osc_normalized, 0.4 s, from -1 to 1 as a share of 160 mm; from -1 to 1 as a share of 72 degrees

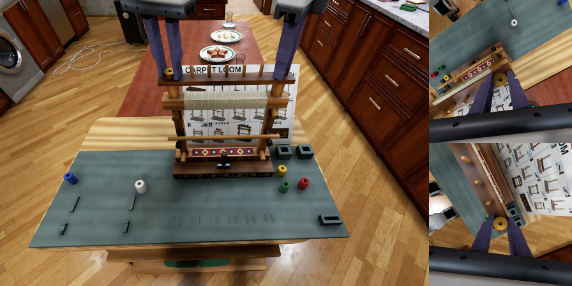R 581 -157 376, 0 0 -100, 83 -55 0, 29. L 573 101 377, 0 0 -100, 37 93 0, 29. Base. Head 0 49. Camera 148 0 612, 66 0 -75, 0 -100 0

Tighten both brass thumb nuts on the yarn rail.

[0.000, 0.000, 0.000, 0.000, 0.000, -0.036, 0.31, -0.001, -0.001, 0.005, 0.000, 0.000, -0.042, 0.31, 0.000, 0.000, 0.000, 0.000, 0.000]
